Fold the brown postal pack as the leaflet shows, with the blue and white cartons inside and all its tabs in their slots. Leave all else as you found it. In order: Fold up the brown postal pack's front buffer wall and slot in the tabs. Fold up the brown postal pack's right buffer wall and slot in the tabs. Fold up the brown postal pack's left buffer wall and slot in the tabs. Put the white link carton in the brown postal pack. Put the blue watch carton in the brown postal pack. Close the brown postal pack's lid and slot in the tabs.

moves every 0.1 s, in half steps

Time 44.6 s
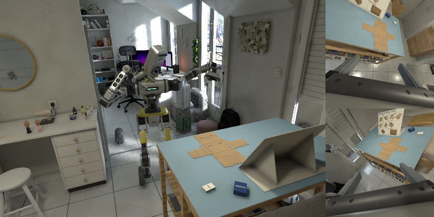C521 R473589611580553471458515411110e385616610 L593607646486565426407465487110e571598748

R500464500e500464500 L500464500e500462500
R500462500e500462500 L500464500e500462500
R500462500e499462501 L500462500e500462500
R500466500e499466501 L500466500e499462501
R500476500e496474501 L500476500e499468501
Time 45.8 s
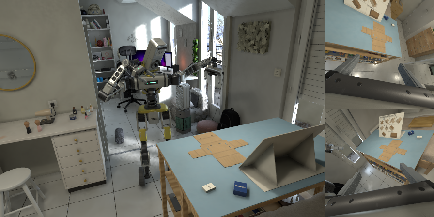C521 R473579611580553471458515411110e384604611 L593597646486565426407465487110e571585748

E449511
E416518
E394523
E388523
E403520
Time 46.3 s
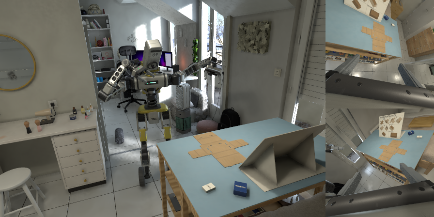C521 R473579611580553471458515411110e384604611 L593597646486565426407465487110e571585748

E433514
hold
hold
hold
hold
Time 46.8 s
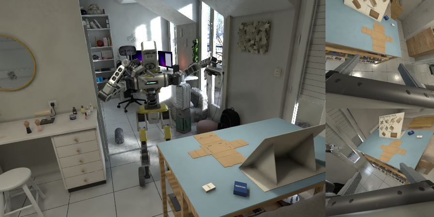C521 R473579611580553471458515411110e384604611 L593597646486565426407465487110e571585748

hold
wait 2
B500500503
B500500510
B500500519
B500500527
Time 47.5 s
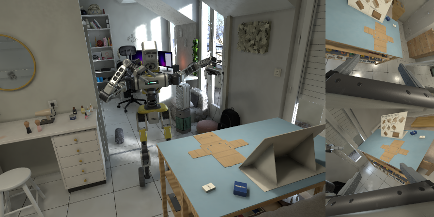C521 R476579611581553475462515409110e387604608 L595597652489565425408465483110e569585751

B500500536
L500500502 B500500544
R502500500 L502500502 B500500551
B500500558
B500500564
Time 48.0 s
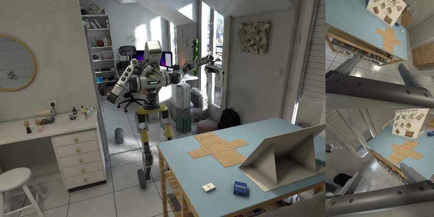C521 R493579615584553490479515403110e404604596 L602597677503565424413465466110e558585769

B500500569
L499500502 B500500573
B500500577
B500500580
B500500581
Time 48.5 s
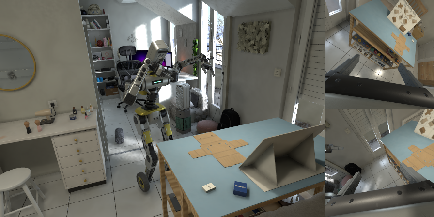C521 R516579626584553515508515402110e436604583 L602597718524565428426465443110e535586792

B500500581
B500500580
B500500579
B500500577
B500500573
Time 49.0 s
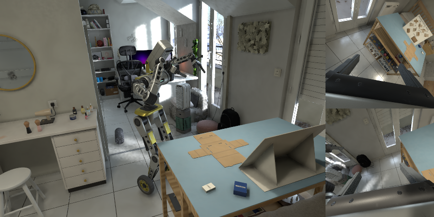C521 R535579645575553539537515408110e472604580 L590597757545565439447465423110e504586809

B500500568
B500500563
B500500557
B500500551
L502500499 B500500543
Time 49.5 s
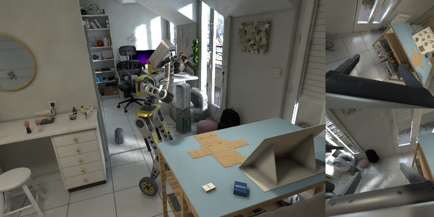C521 R546579662565553555556515419110e499604584 L574597784557565450465465413110e477586815

B500500535
L501500497 B500500527
B500500518
R499500498 L501500497 B500500509
B502500499
